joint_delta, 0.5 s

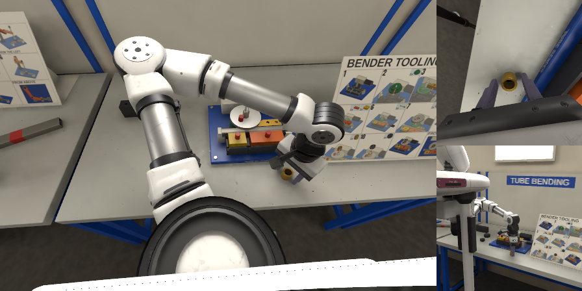R joints -25 104 89 140 81 80 -59, 460 -225 20, 1 0 -100, 82 57 1, 50. Torso joints 534. Base. Head -4 56. Camera 241 -5 513, 56 -4 -83, -7 -100 0

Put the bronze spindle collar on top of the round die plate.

R498503491499491503502466 B500500500
